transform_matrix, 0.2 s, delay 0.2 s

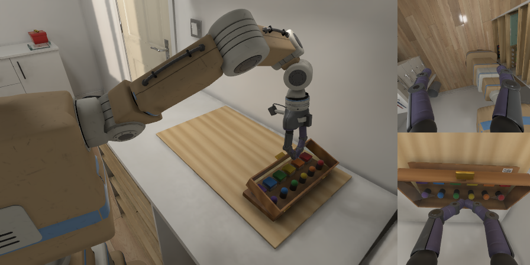R -84 -731 126, -20 -6 -98, 24 -97 0, 0, tips 0 -4 146, 0 7 147. L 453 279 250, 0 0 -100, 0 -100 0, 126, tips 0 75 146, 0 -74 147. Base. Camera -452 -269 577, 75 -32 -58, -40 -92 -1
right matrix: 0.949 0.239 -0.204 -0.084 0.233 -0.971 -0.055 -0.731 -0.211 0.005 -0.977 0.126; gripper: 0.000; thumb: 0.000 -0.004 0.146; index: 0.000 0.007 0.147
left matrix: 1.000 0.000 -0.002 0.453 0.000 -1.000 0.003 0.279 -0.002 -0.003 -1.000 0.250; gripper: 0.126; thumb: 0.000 0.075 0.146; index: 0.000 -0.074 0.147
base: 0.000 0.000 0.000

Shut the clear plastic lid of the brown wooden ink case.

right matrix: 0.950 0.240 -0.199 -0.052 0.234 -0.971 -0.055 -0.723 -0.206 0.005 -0.979 0.092; thumb: 0.000 0.007 0.139; index: 0.000 -0.011 0.137
left matrix: 1.000 0.000 -0.003 0.453 0.000 -1.000 0.001 0.279 -0.003 -0.001 -1.000 0.249
